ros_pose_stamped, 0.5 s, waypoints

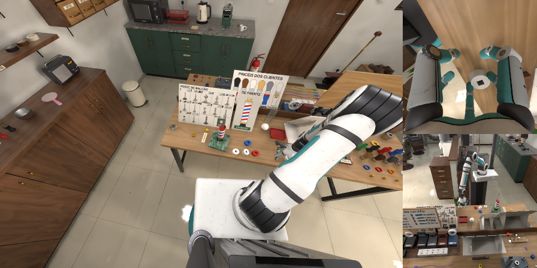R 385 -349 42, 0 1 -100, 11 -99 -1, 76, tips 0 -44 146, 41 -14 147, 28 38 147, -28 38 147, -41 -14 146. Base. Camera 12 187 888, 54 2 -84, 3 -100 0
pose: {position: {x: 0.3845, y: -0.3493, z: 0.0416}, orientation: {x: -0.998, y: -0.057, z: 0.000, w: 0.007}}
gripper: {position: 0.0760}
thumb: {thumb_x: 0.0000, thumb_y: -0.0439, thumb_z: 0.1462}
index: {index_x: 0.0414, index_y: -0.0136, index_z: 0.1466}
middle: {middle_x: 0.0278, middle_y: 0.0379, middle_z: 0.1474}
ring: {ring_x: -0.0278, ring_y: 0.0380, ring_z: 0.1472}
little: {little_x: -0.0415, little_y: -0.0137, little_z: 0.1465}
base: {forward: 0.0000, left: 0.0000, turn_left: 0.000}

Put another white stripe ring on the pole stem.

pose: {position: {x: 0.3874, y: -0.3438, z: 0.0505}, orientation: {x: -0.998, y: -0.057, z: 0.000, w: 0.007}}
gripper: {position: 0.0590}
thumb: {thumb_x: 0.0000, thumb_y: -0.0442, thumb_z: 0.1462}
index: {index_x: 0.0417, index_y: -0.0138, index_z: 0.1467}
middle: {middle_x: 0.0212, middle_y: 0.0347, middle_z: 0.1454}
ring: {ring_x: -0.0212, ring_y: 0.0348, ring_z: 0.1461}
little: {little_x: -0.0418, little_y: -0.0140, little_z: 0.1466}
